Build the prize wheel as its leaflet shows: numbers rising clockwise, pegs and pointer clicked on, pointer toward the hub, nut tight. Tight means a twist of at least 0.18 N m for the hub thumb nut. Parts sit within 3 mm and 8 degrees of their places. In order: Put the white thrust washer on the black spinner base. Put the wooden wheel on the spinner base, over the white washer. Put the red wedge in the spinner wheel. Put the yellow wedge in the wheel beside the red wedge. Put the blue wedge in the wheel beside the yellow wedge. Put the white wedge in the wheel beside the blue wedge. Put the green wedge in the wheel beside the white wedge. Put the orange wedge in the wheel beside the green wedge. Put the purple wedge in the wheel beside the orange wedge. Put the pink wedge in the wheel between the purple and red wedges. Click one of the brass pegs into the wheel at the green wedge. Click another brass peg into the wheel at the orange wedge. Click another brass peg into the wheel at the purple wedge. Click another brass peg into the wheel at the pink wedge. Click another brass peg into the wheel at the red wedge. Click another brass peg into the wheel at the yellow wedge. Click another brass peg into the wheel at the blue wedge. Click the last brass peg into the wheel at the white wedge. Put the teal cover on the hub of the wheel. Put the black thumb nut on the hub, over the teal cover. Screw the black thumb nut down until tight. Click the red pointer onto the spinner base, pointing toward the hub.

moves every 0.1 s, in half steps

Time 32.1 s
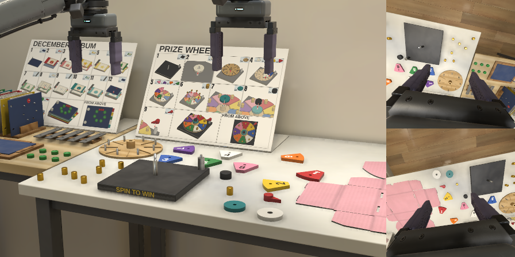C514 R522537508499600500408499540094e545455443 L440546555504600500409503541094e379521499

hold
B503498500
B512494500
B524489500
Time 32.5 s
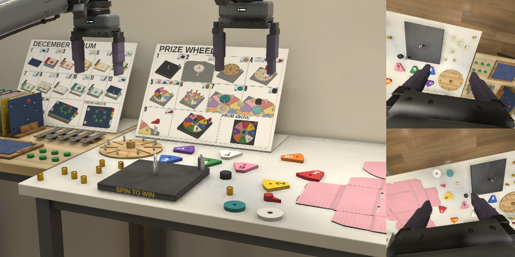C514 R524538510499600500408499540094e547455444 L443546557503600499409503541094e381521500

B535484500
B544479500
B550476500
B554474500
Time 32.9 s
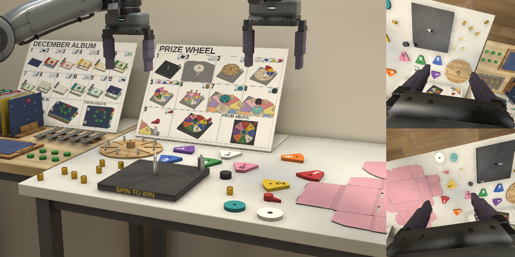C514 R541538525499600500408499540094e562455458 L460546572504600500409503541094e396521514

B556474500
B555475500
B550476500
B544479500
